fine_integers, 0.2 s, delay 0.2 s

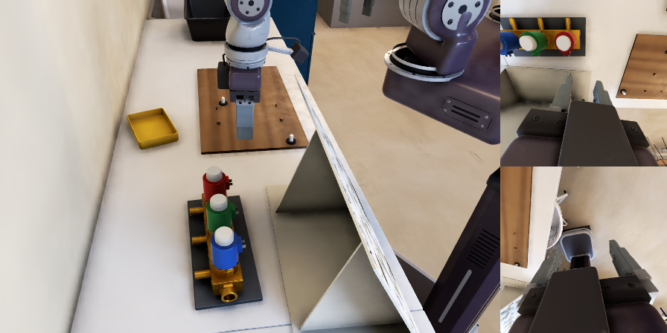R 453 -146 217, 0 0 -100, 0 -100 0, 94. L 228 447 189, 2 -1 -100, 76 -65 2, 42. Base. Camera -235 828 571, 59 -51 -63, -64 -77 2
45277,-14552,21676,31415,3,-31,9400,22759,44740,18867,28362,13122,140,4228,0,0,0

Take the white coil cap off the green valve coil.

45282,-14553,21678,31415,2,-18,9400,17643,52930,17449,27284,15511,38,4228,3,1,0
